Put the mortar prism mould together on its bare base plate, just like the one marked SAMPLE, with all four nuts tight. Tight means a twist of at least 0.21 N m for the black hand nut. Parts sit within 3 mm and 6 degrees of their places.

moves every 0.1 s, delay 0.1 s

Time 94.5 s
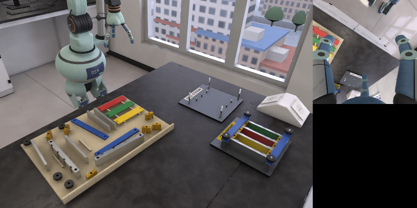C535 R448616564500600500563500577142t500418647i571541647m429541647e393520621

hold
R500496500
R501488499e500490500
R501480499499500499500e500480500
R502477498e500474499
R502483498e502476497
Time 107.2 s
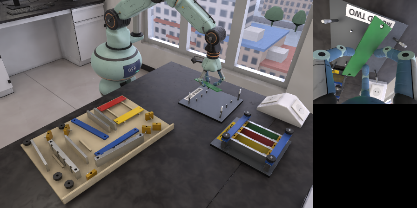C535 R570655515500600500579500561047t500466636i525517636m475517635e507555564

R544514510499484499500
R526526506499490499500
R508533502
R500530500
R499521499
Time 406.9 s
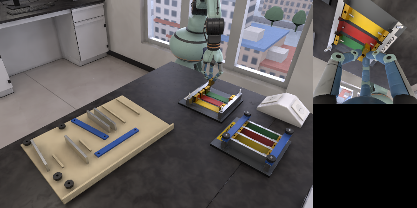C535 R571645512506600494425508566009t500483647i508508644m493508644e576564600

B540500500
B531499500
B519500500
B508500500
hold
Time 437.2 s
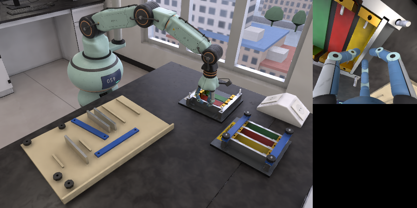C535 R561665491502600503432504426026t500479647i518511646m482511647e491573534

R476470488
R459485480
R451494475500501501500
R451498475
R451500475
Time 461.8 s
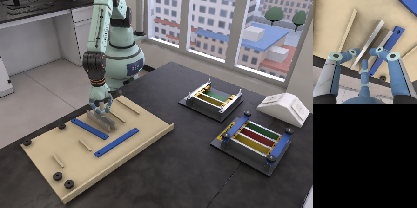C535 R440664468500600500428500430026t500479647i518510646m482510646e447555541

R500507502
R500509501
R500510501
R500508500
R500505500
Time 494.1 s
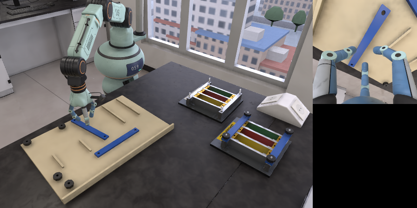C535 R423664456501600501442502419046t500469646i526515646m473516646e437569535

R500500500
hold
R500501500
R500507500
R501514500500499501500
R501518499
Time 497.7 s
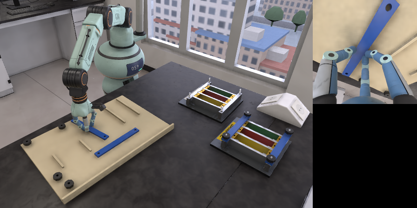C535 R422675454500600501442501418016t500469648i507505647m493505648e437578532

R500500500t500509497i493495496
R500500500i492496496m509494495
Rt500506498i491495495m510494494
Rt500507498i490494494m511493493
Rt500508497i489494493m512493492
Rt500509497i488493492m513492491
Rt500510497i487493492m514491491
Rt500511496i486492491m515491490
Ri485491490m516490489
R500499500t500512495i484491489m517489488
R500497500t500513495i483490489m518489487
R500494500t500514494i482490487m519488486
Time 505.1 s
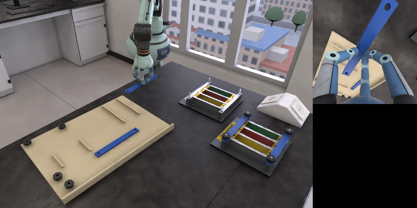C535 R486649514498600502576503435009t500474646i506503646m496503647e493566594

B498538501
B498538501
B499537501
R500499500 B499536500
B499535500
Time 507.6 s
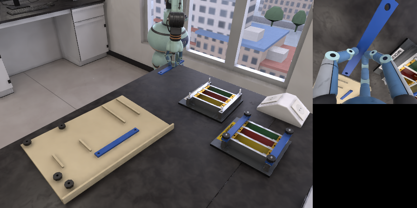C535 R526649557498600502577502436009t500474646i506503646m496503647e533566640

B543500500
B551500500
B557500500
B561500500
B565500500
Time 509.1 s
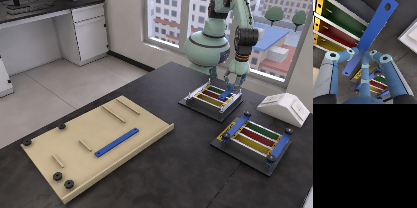C535 R595650497498600502576503436009t500474646i506503646m496503647e602566581

B515500500
hold
hold
R498497502 B500500500
R499491500
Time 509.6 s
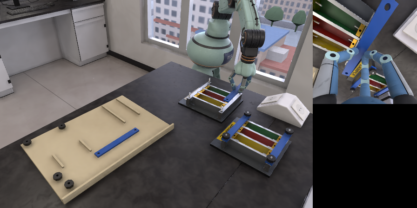C535 R599650494498600502576503436009t500474646i506503646m496503647e607566576

R499486497
R491485494500501500500
R483489492500502500500
R487506494
R496523498
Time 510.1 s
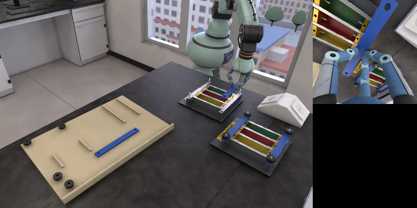C535 R594644491498600502575503434009t500474646i506503646m496503647e605568575

R501525500
R501518500
R500508500
hold
hold
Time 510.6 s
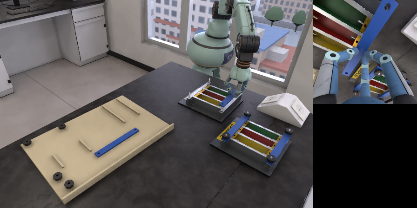C535 R594654490498600502575503434009t500474646i506503646m496503647e604573573

hold
R500501500
R500502500500500499500
R500502500
R500501500
R500502501
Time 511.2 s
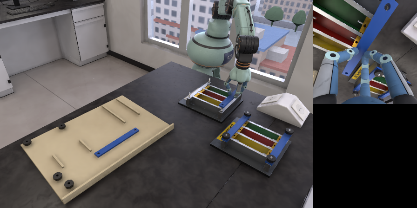C535 R594655490499600502575502434009t500474646i506503646m496503647e604573573

R500502501
R500502500
R500502500
R500501500
hold
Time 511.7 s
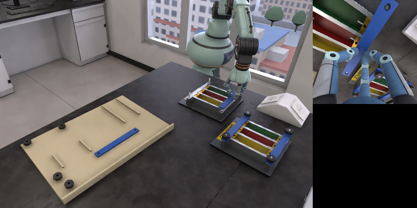C535 R594657490499600502575502434009t500474646i506503646m496503647e604574573

hold
R500501500
R500504500
R500507500
R500507500
R500507501
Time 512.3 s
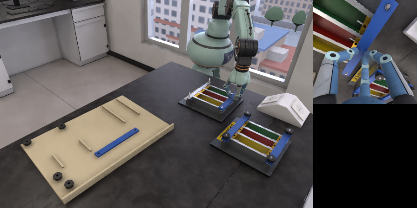C535 R594659490499600502575502434009t500474646i506503646m496503647e604575573

R500506501
R500504500
R500502500
hold
hold
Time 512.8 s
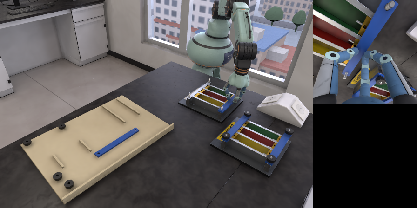C535 R594663490499600502575502434009t500474646i506503646m496503647e604577572

hold
R500500500t500521490i477487481m524486479
Rt500511495i494496492m506496491
Rt500499499i514508500m485508499
Rt500494500i521512501m477512500
Rt500492501i520511503m478512502
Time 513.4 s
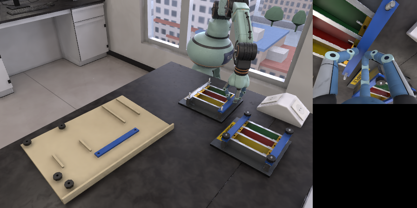C535 R594663490499600502575502434012t500475646i507505644m493505644e604577572

Rt500494501m487507502
Rt500498501
hold
hold
hold
R500495500
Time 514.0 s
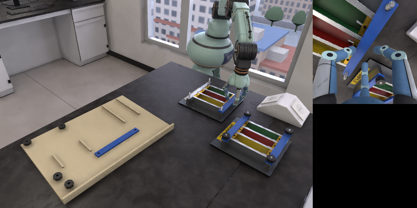C535 R594663490499600502575502434047t500468647i527516647m473516647e604577572

R500489500
R500483500
R500481500
R500482500
R500486500
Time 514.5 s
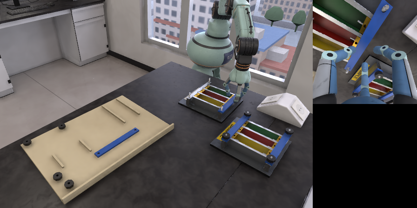C535 R594656490499600502575502434047t500468647i527516647m473516647e604574573

R500493500
R500498500
hold
hold
B498500500
B491500500
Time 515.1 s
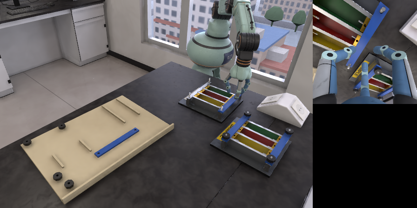C535 R594652490499600502575502434047t500468647i527516647m473516647e604572574

B481500499
R498499502499500499500 B471499499
B462499499
B454499499
B448499498
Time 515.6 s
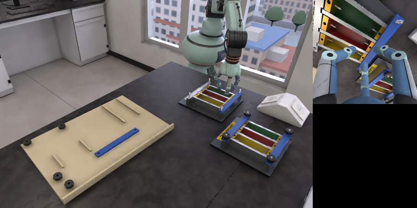C535 R583653500500600501575501434047t500468647i527516647m473516647e594571581

B441499498
B438499498
B434499498
B432499498
B433499498
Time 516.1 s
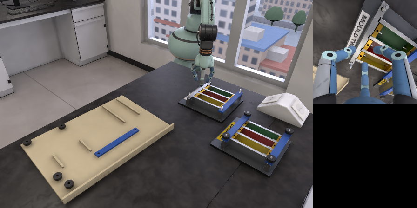C535 R556652522500600501575501433047t500468647i527516647m473516647e569571602

B434499498
B437499498
B441499498
B446499498
B454499498
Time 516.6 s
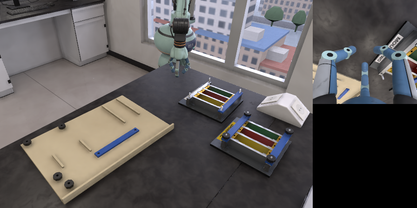C535 R527652545500600501574501433047t500468647i527516647m473516647e541571626

B461499499
B471499499
B480500499
B489500500
hold
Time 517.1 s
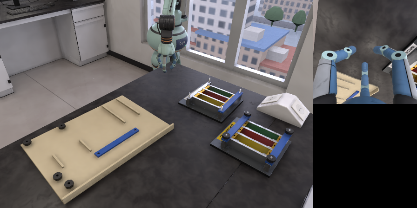C535 R514652556500600501574501433047t500468647i527516647m473516647e526571639

B501498500
B501496499
B500494500
B499493500
B499491500
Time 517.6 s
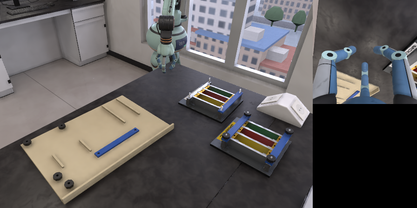C535 R513652554500600501574501433047t500468647i527516647m473516647e525571638

B500488500
B500486500
B500485500
B500483500
B500481500
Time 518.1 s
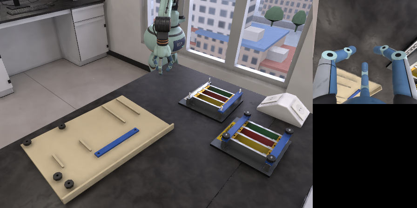C535 R508652549500600501574501433047t500468647i527516647m473516647e520571633

B500480500
B500478500
B500476500
B500475500
B500473500
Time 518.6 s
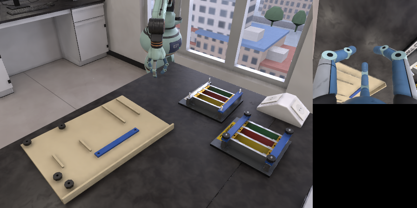C535 R500652540500600501574501433047t500468647i527516647m473516647e512571624

B501472500
B501471500
B500469500
B500468500
B500467500
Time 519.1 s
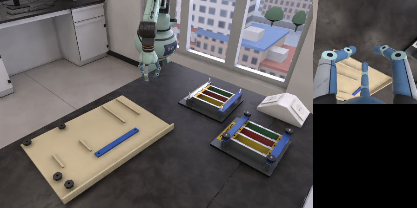C535 R489652528500600501574501433047t500468647i527516647m473516647e502571613

B500466500
B500465500
B501464501
B501463501
B500462500
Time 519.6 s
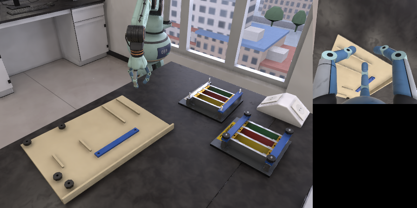C535 R477652514500600501574501433047t500468647i527516647m473516647e489571598

B500462500
B500461500
B500460500
B500460500
B501460500
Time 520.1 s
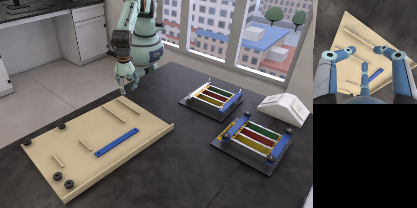C535 R462652498500600501574501433047t500468647i527516647m473516647e475571583

B501460500
B500460500
B500459500
B500460500
B500460500
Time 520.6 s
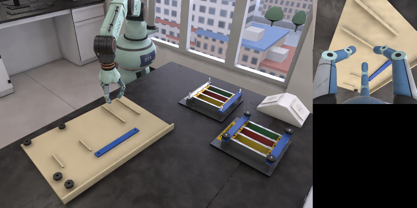C535 R447652481500600501574501433047t500468647i527516647m473516647e460571566

B501460500
B501460500
B500461500
B500462500
B500462500
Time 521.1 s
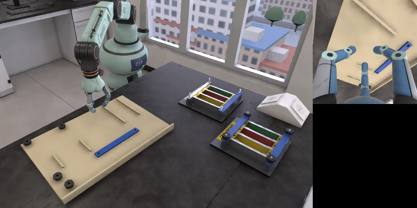C535 R433652465500600501574501433047t500468647i527516647m473516647e446571549

B500463500
B501464500
B501465500
B500465500
B500467500
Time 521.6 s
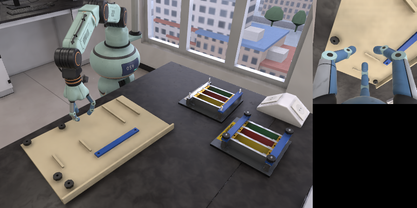C535 R420652450500600501574501433047t500468647i527516647m473516647e433571534

B500468500
B500469501
B500471501
B501472500
B501473500
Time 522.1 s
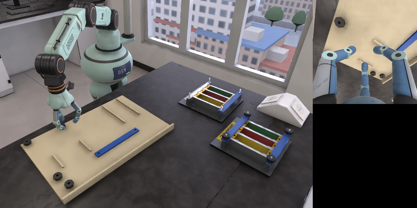C535 R409652437500600501574501433047t500468647i527516647m473516647e421571521

B500475500
B500477500
B500478500
B500479500
B500481500
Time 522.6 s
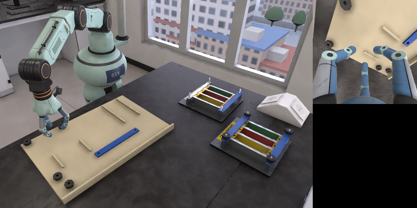C535 R400652427500600501574501433047t500468647i527516647m473516647e412571511

B500483500
B500485500
B500487500
B500489500
B500491500
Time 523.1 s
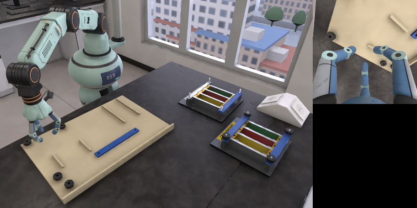C535 R394652421500600501574501433047t500468647i527516647m473516647e406571504

B500493500
B500494500
B500496500
hold
hold
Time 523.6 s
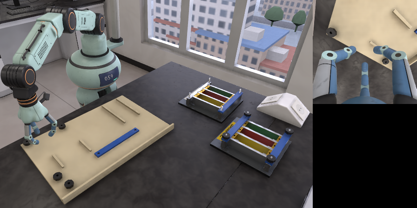C535 R392652418500600501574501433047t500468647i527516647m473516647e404571502

hold
hold
hold
R507496502
R517492504
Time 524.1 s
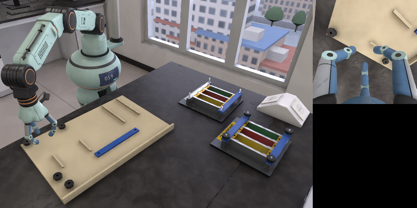C535 R393652419500600501574501433047t500468647i527516647m473516647e404571502

R530492507500501500500
R540495509
R548497511500501500500
R551499512
R552500512500501500500
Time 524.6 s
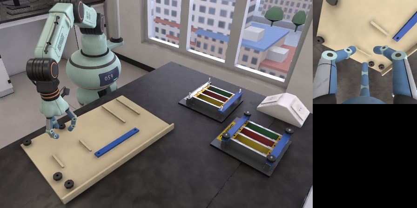C535 R413649423500600501573501432047t500468647i527516647m473516647e413562505

R553500512
R552501512500501499500
R551503512500501499500
R550509512500501500500
R549514511500501500500
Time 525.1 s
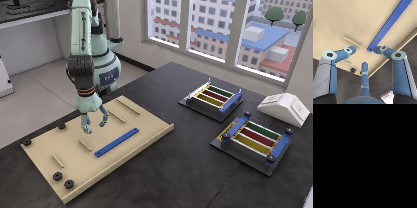C535 R441650430499600501572501430047t500468647i527516647m473516647e427557509

R544520510
R537524508500501499500
R523523506
R511520503
R504511501
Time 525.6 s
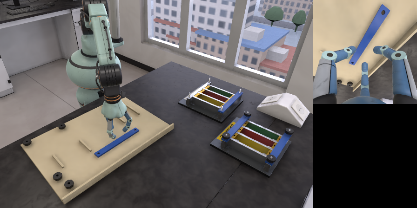C535 R460662434499600501571501429047t500468647i527516647m473516647e438562509

R501504500
hold
hold
R500507500
R500514500
R500518500
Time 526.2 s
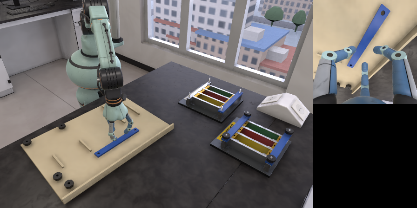C535 R461665434500600501571500429047t500468647i527516647m473516647e439564508

R500518500
R500516500
R500513500
R500509500
R500506500
